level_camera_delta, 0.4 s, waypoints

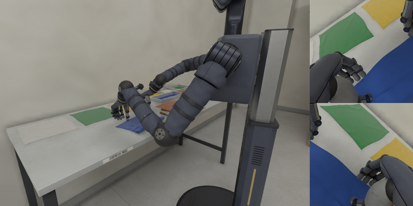R -75 360 1052, -4 99 -16, -93 2 38, 36, tips 15 21 124, 21 72 125, 4 72 125, -13 73 122, -28 75 109. L -171 359 909, 13 99 10, 69 -2 -73, 34, tips 15 -22 125, 21 -71 125, 4 -71 126, -13 -72 122, -28 -74 110. Base. Camera 1211, 0 29 96, 100 0 0

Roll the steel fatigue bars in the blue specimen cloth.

R492506514512494497500t500500500m500499500r500500500l500500500 L487507500493501509500t500500500i500500500m500500500r500500500l500500500
